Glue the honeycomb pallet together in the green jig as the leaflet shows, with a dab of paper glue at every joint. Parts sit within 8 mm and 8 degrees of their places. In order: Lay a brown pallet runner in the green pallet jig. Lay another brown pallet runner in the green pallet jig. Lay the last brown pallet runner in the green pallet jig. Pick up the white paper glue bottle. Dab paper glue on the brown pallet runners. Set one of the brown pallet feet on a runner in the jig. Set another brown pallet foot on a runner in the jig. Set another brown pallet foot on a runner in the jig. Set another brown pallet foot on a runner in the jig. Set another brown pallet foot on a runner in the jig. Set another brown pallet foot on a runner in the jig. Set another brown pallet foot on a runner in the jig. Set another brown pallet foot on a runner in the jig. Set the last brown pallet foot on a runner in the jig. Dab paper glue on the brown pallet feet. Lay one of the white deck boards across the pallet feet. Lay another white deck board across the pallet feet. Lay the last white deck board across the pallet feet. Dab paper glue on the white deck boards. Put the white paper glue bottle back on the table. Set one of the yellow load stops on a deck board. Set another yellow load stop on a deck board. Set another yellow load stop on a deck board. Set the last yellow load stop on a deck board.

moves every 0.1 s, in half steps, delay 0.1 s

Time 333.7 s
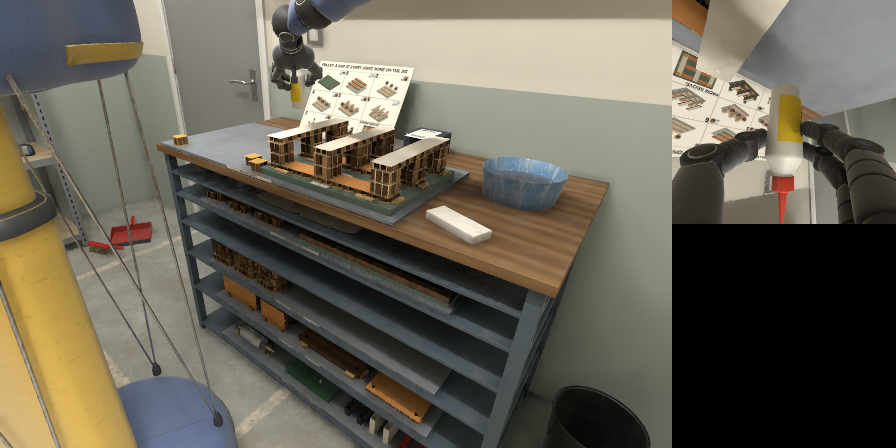C527 R478540549501558581400500501038t500469676i515530678m485529678e560452409

R624492472502518499500
R626492471501520497500
R626494471499520498500
R625494474500520500500
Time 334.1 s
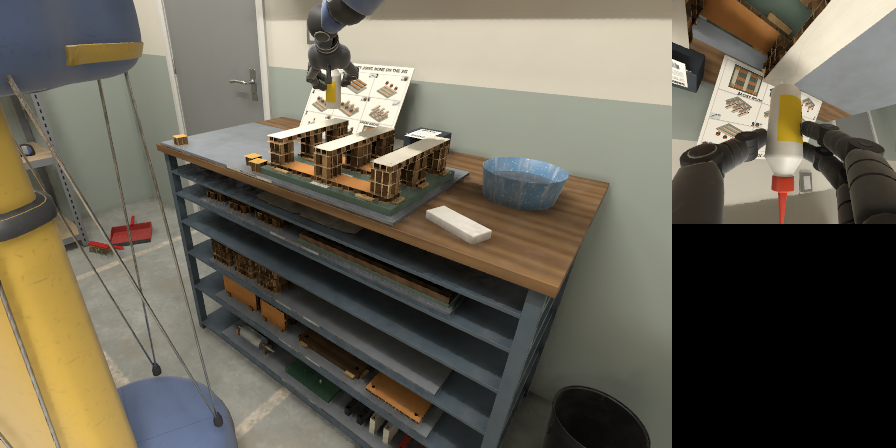C527 R505539544511558581401500513038t500469676i515530678m485529678e558445390

R626494471500520500500
R626492471500520500500
R626492471499520498500e484484448
R627494473499520498500e486490454
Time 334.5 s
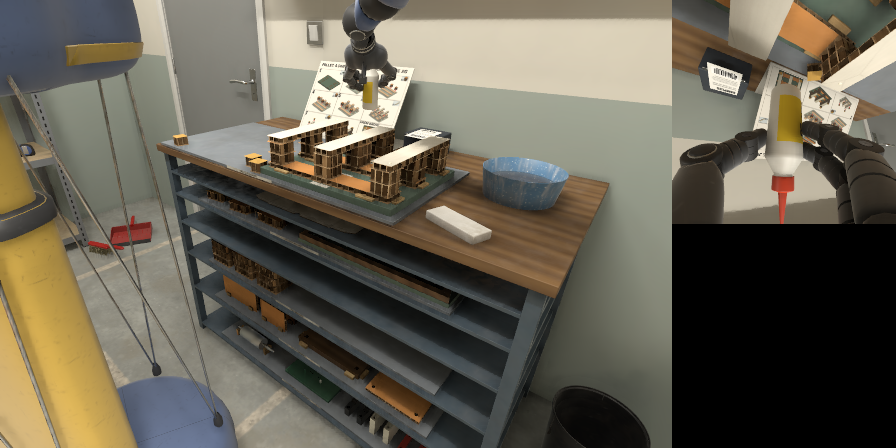C527 R532538538521558578404500527038t500469676i515530678m485529678e556440377

R625494474500522500500
R623494473500526500500
R623496473500532500500
R623498473499538498500
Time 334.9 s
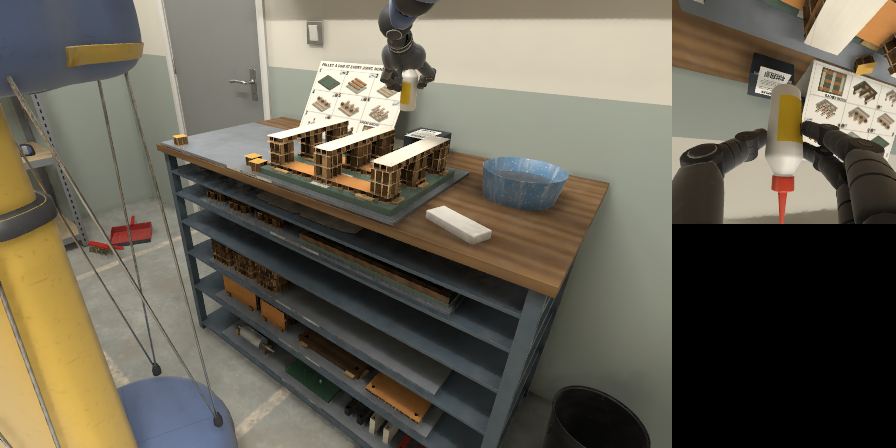C527 R559538533533558574409499541038t500469676i515530678m485529678e553438370

R624500472499544498500
R624500472499550498500
R623500473500556500500
R621502475500562500500
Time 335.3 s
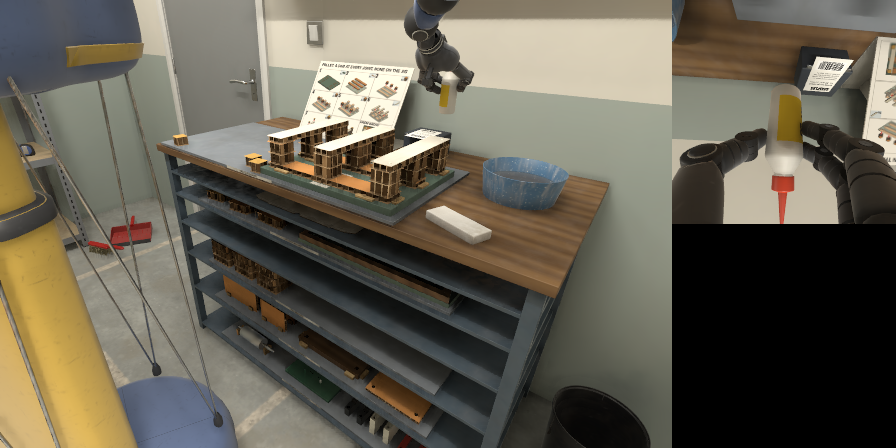C527 R586539527553558561425499566038t500469676i515530678m485529678e554438372

R620504476499566498500
R614504478497568499500
R608506479497570499500e525526634
R608512479497572499500e521526660
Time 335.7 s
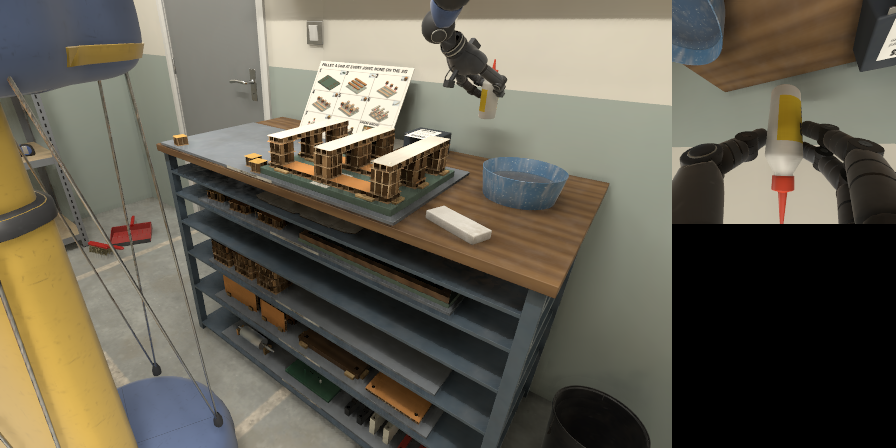C527 R613540521574559533460499592038t500469676i515530678m485529678e558442387

R608518480499574498500e514534675
R598538482497568499500e504546673
R582554485497560499500e494548664
R561570486497546499500
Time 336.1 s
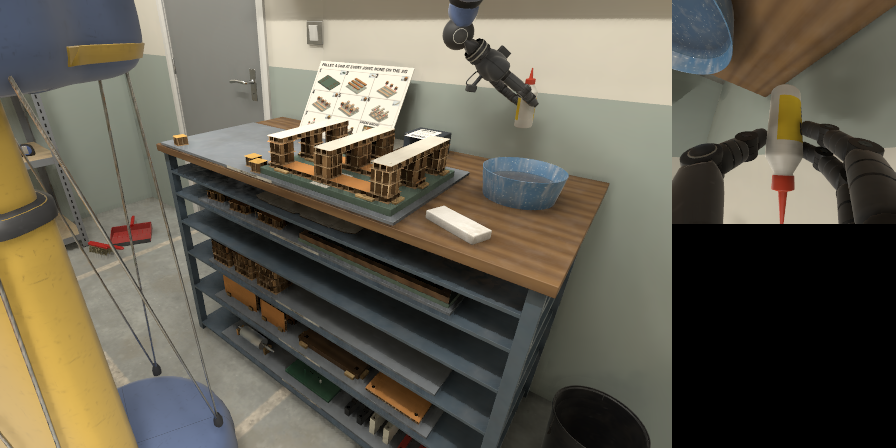C527 R636546516581559496506498600038t500469676i515530678m485529678e560448416

R539578491497532499500
R521584494497520499500
R507584497499510498500
R499574498499504498500
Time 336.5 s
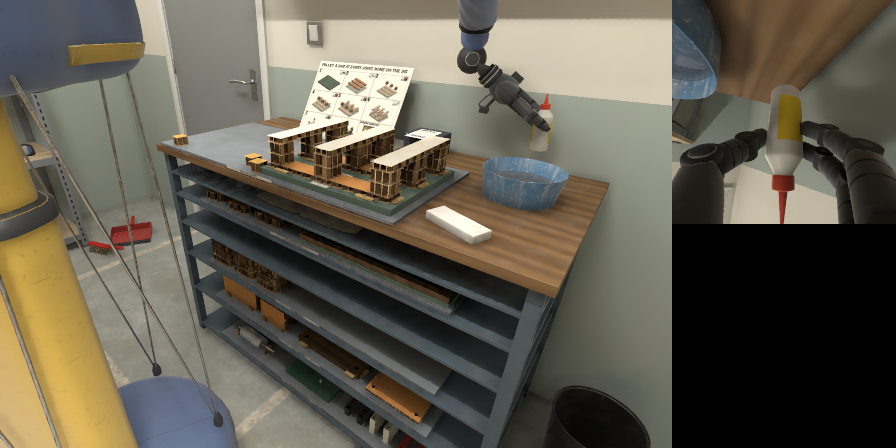C527 R647563514577559475531499595038t500469676i515530678m485529678e557458438

R496558500
R494532502
hold
hold
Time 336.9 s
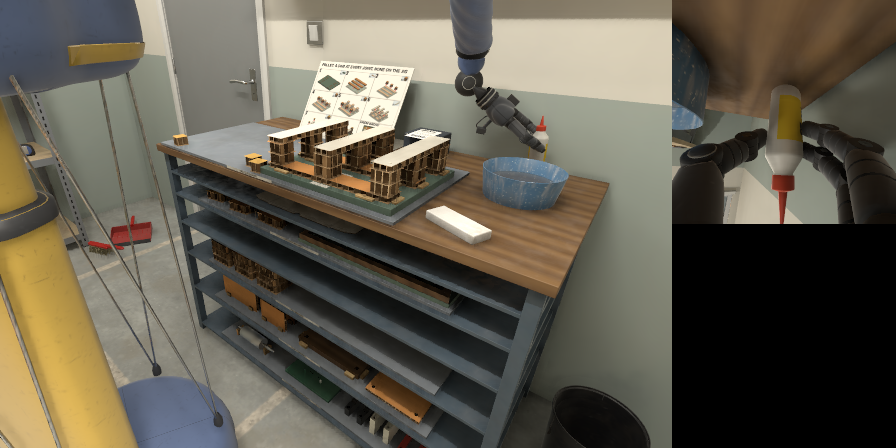C527 R647576514577558473533499594038t500469676i515530678m485529678e555465444

hold
R495496498
hold
R496500500501500504500
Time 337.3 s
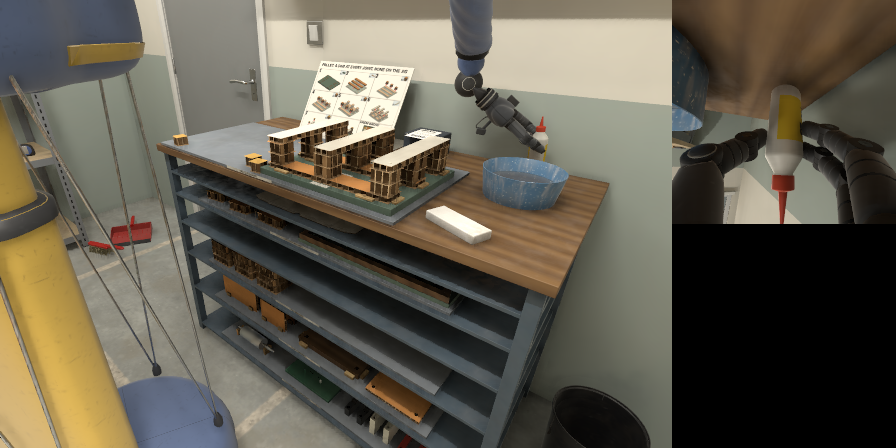C527 R647576514577558474533499594038t500469676i515530678m485529678e555464444

R496508501506500510500e499500507
R496514501507500512500
R496514500
R495510498501500504500
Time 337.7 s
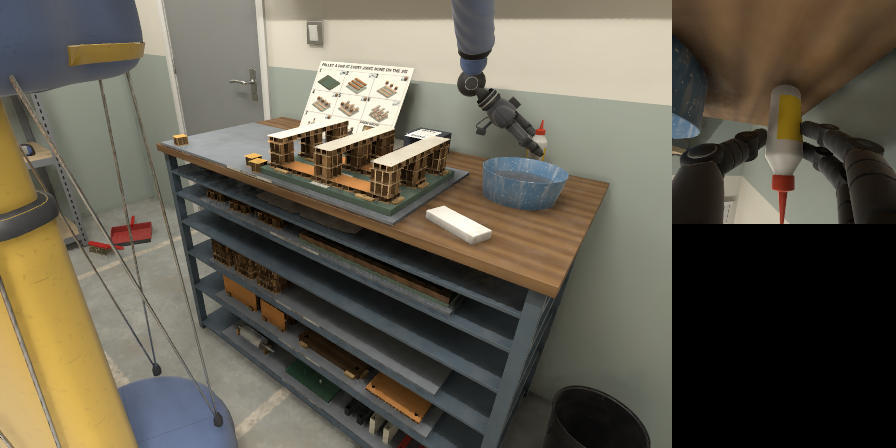C527 R647578514574563475533498594038t500469676i515530678m485529678e555464444

hold
hold
hold
R497496499
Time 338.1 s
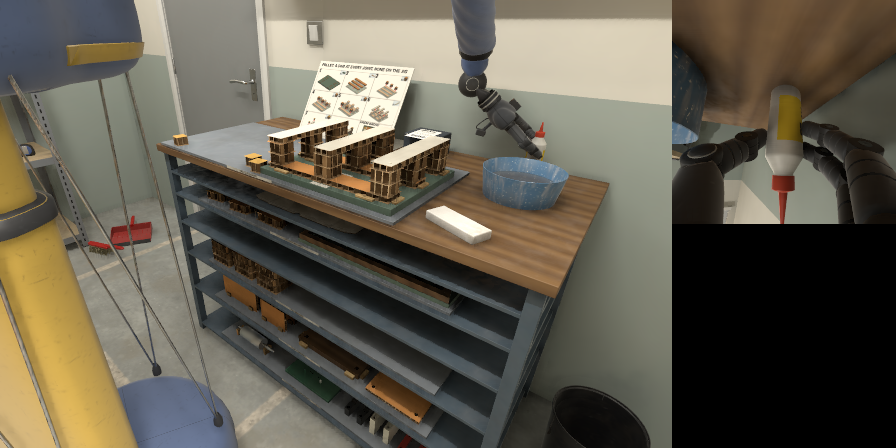C527 R647580514573564476533498594038t500469676i515530678m485529678e555464444

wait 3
R497494499
hold
hold
R495494498
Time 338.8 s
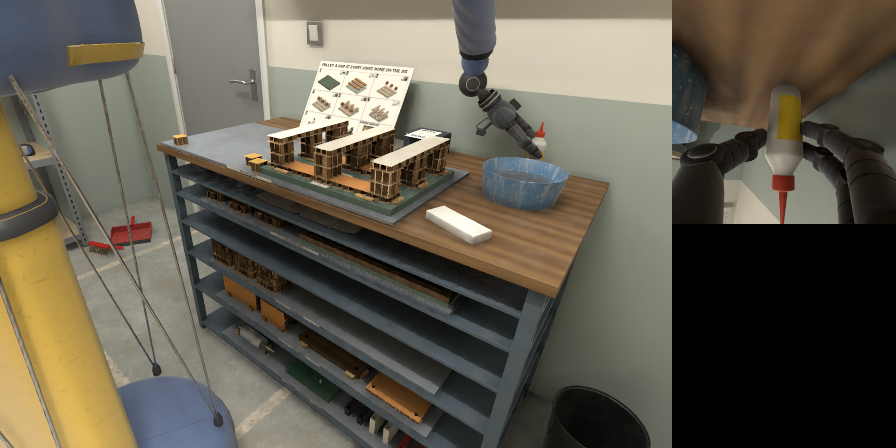C527 R647580514573564476533498594038t500469676i515530678m485529678e555464444

hold
R497496497t500508498i500493498m500493498
R497500497t500499500i500499500m500499500
R497500497t500498500i500501500m500502500
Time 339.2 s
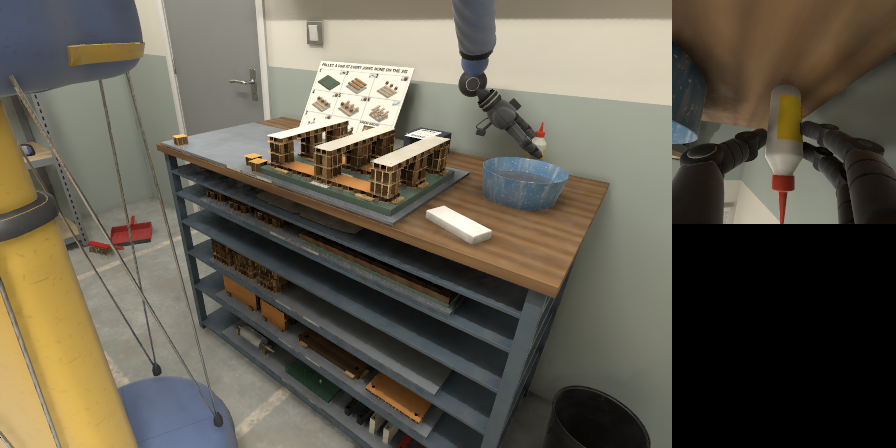C527 R647580514573564476533498594038t500469676i515530678m485529678e555464444

Rt500497500i500503500m500503500
Rt500497500i500504500m500504500
Rt500493500i500508500m500509500
Rt500493500i500508500m500509500
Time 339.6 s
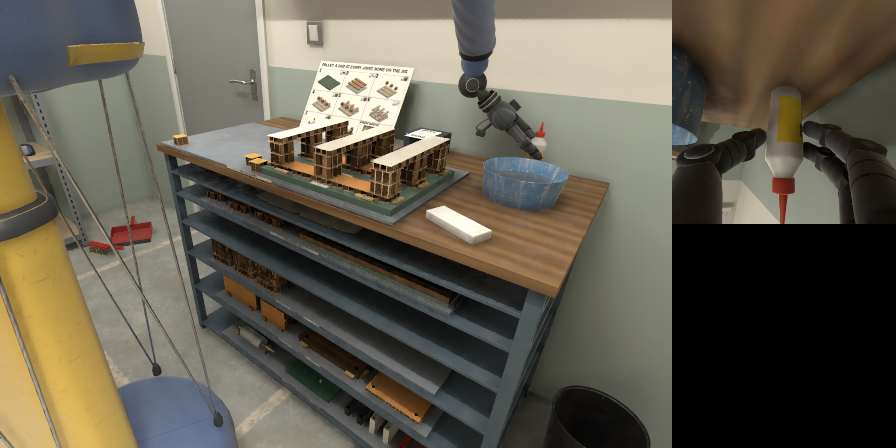C527 R647580514573564476533498594046t500465676i515534678m485533678e555464444

hold
Rt500497500
Ri500501500
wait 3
R497494499
R489486500
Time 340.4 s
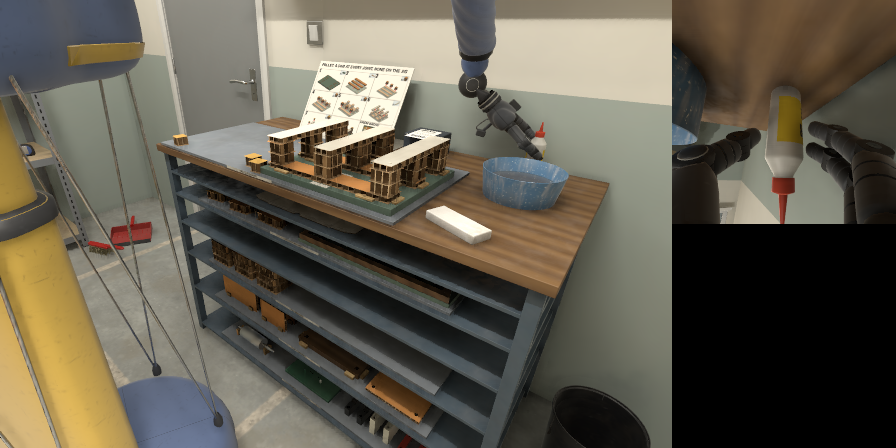C527 R647580514573564476533498594060t500458676i515541678m485541678e555464444

R474470506
R461448509
R449424514
R432418523500498506500t500502500i500498500m500498500
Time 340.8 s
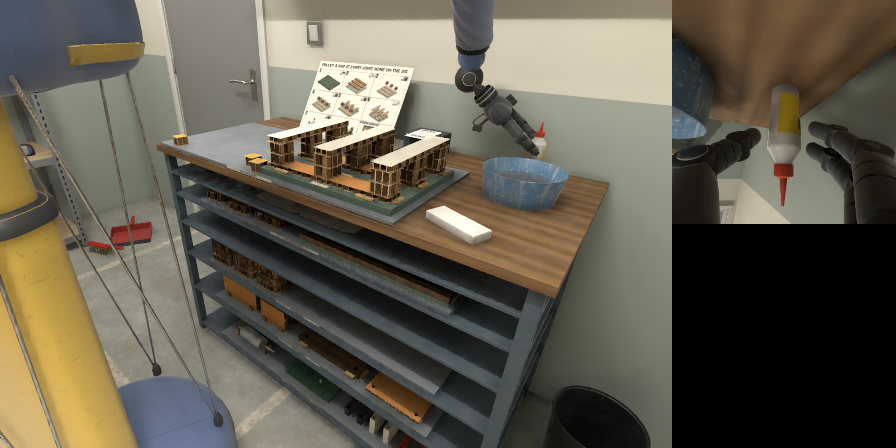C527 R643575515573564476533498595060t500458676i515541678m485541678e556462442

R409430536503494518500t500512498i500491499m500491498e503472503
R390452548502492527500t500503500i500498500m500497500
R381470554503492529500t500513497i500490498m500489498
R376486556502492532500t500497501i500501501m500501501
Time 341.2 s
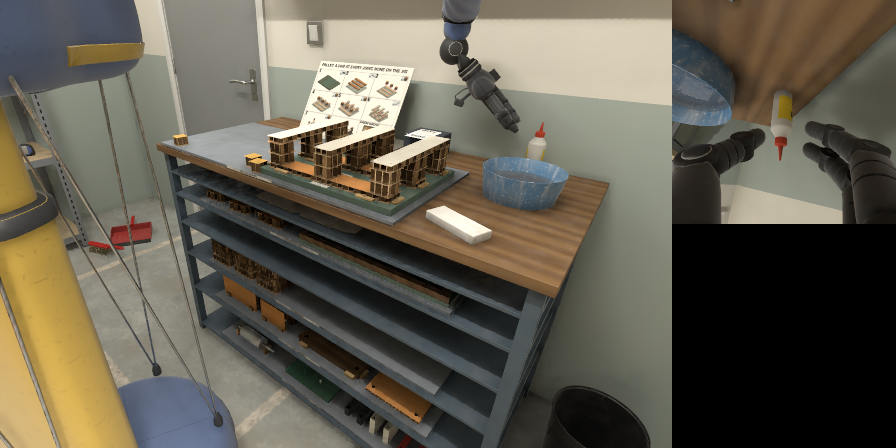C527 R626562522567572481528499596048t500465675i515536677m485535677e557456438

R377494553502490532500e496492527
R375494554502490532500i500504501e496476534
R373492555503490533500e496474534
R374492557503490533500e494470543
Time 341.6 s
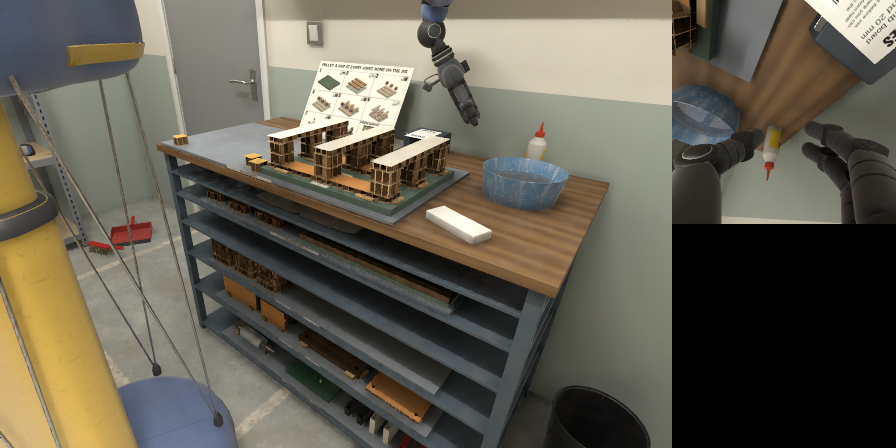C527 R601561533552585487521503598050t500463676i515536678m485535678e557453442

R374494557504490533500e494456543
R374494557504490533500e491438553
R377496553503490533500e489434554
R375494554503490535500e488450550
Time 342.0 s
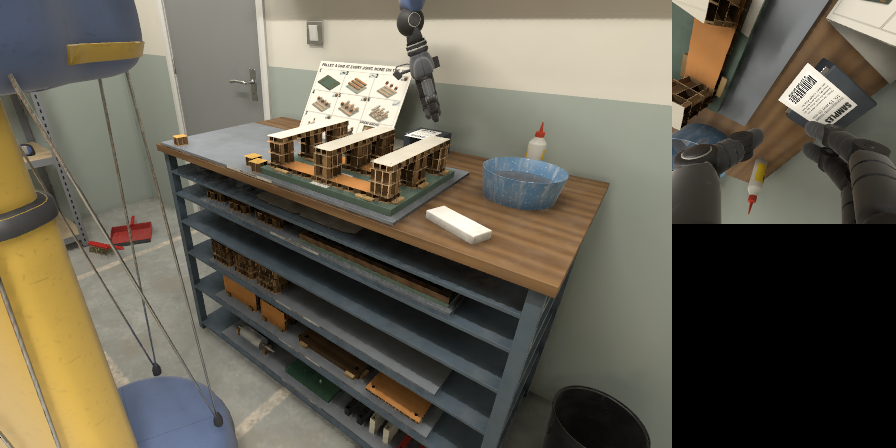C527 R575561545533594492513504599051t500463676i515537678m485536678e556443450

R376492556505490535500e486476540
R376494556504490533500e488498541
R377498553504490533500
R376500556505488535500
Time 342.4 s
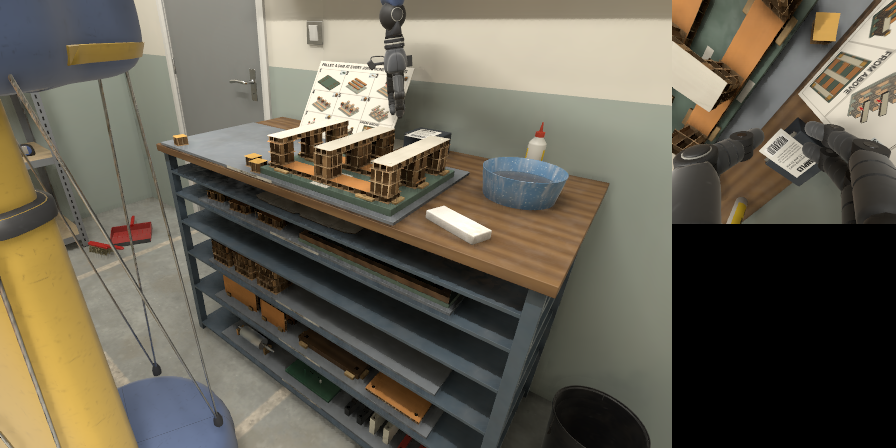C527 R550560556513599496505504600051t500463676i515537678m485536678e553436459

R378508555505488535500
R387528551504490531500
R403556543504492526500e478514558
R432570529503494518500
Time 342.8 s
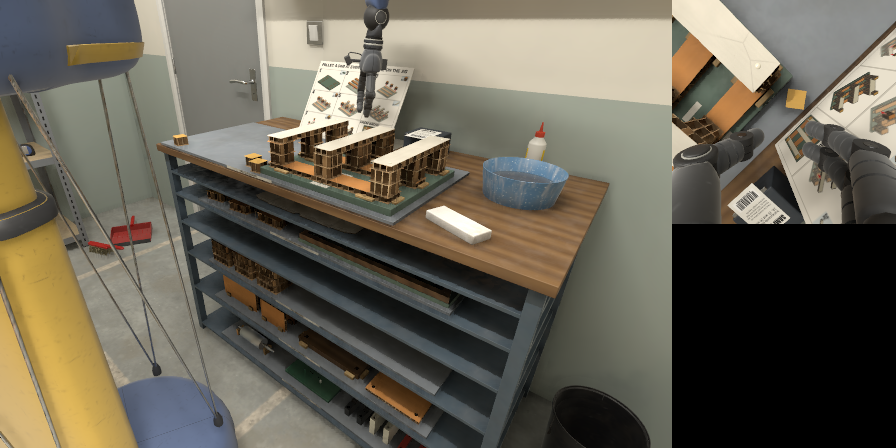C527 R525563568491600498496501600051t500463676i515537678m485536678e550441467

R467558515
R490542502
R497518497
R497504499
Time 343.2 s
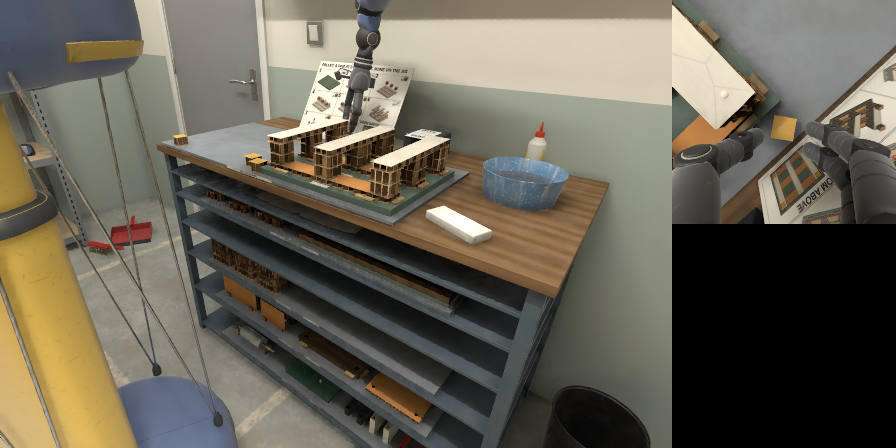C527 R516576571484599498494501600051t500463676i515537678m485536678e547444474

hold
R496498500
hold
hold
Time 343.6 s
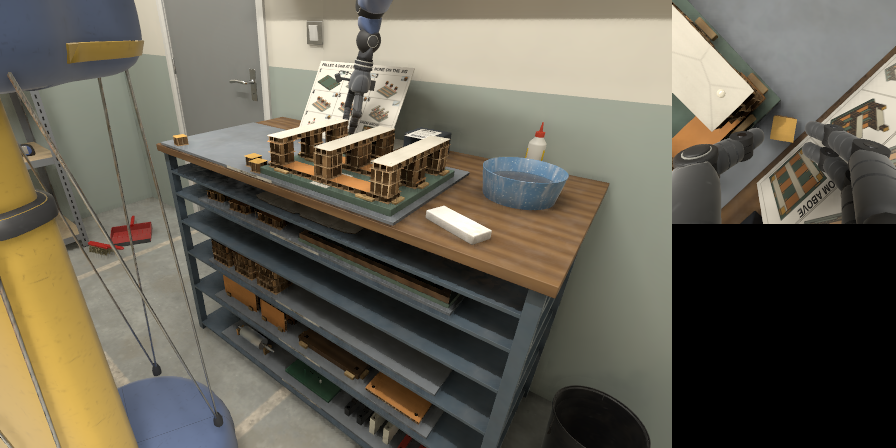C527 R516577572483599499494500600051t500463676i515537678m485536678e547445474

R497510499
R497524497
R495542498
R496550500
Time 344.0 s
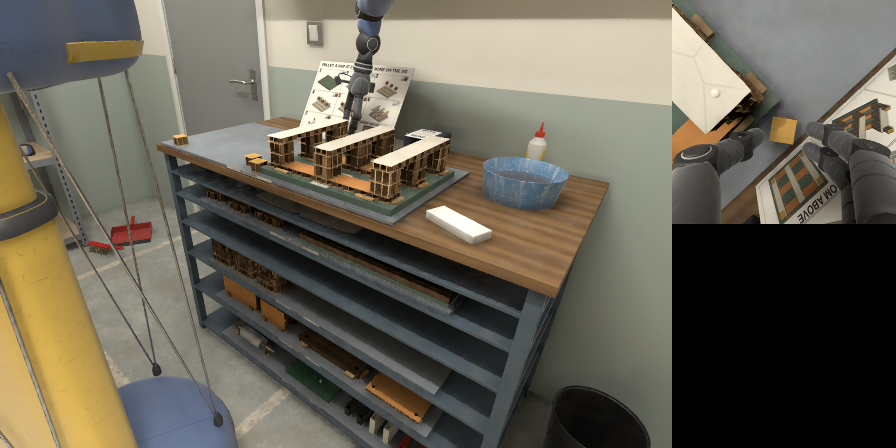C527 R516580572483599499494500600051t500463676i515537678m485536678e547447475

R496544500501500502500e490524519
R497528499
R497510499
hold
